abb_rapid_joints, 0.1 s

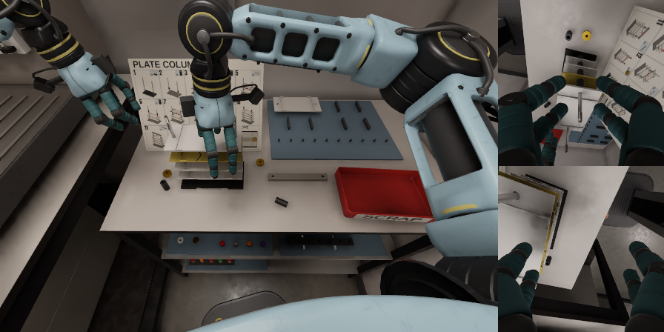R joints 102 24 -86 98 -74 93 69, 422 -18 250, -6 9 -99, -99 -11 5, 107, tips 18 -62 131, 19 61 131, -19 61 131, -19 -61 131. L joints 106 38 -94 75 -68 90 38, 552 164 271, 0 -26 -97, 100 -2 0, 32, tips 18 24 131, 19 -24 131, -19 -24 131, -19 24 131. Torso joints 763. Base. Camera 126 -17 575, 58 -14 -80, -24 -97 0
T_ROB_R: MoveAbsJ [101.9,24.3,-86.1,98.1,-73.5,92.6,69.2], vmax, fine, tool0;
T_ROB_R: g_MoveTo 106.8;
T_ROB_R: Set_thumb [18.4,-61.8,130.8];
T_ROB_R: Set_index [18.6,61.3,131.2];
T_ROB_R: Set_middle [-18.6,61.0,131.3];
T_ROB_R: Set_ring [-18.6,-61.0,131.5];
T_ROB_L: MoveAbsJ [105.7,37.9,-93.6,75.4,-67.9,89.6,37.9], vmax, fine, tool0;
T_ROB_L: g_MoveTo 32.2;
T_ROB_L: Set_thumb [18.5,24.0,131.0];
T_ROB_L: Set_index [18.6,-24.5,131.1];
T_ROB_L: Set_middle [-18.6,-23.8,131.1];
T_ROB_L: Set_ring [-18.6,23.9,131.2];
Set_torso [763.3];
Set_base [0.0,0.0,0.0];

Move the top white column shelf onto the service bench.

T_ROB_R: MoveAbsJ [104.7,11.2,-88.3,75.6,-75.5,96.0,71.3], vmax, fine, tool0;
T_ROB_R: g_MoveTo 106.6;
T_ROB_R: Set_thumb [18.5,-61.8,130.6];
T_ROB_R: Set_index [18.6,61.6,131.2];
T_ROB_R: Set_middle [-18.6,61.1,131.0];
T_ROB_R: Set_ring [-18.6,-61.1,131.2];
T_ROB_L: g_MoveTo 31.9;
T_ROB_L: Set_ring [-18.6,24.6,131.1];
Set_base [0.1,0.0,0.0];
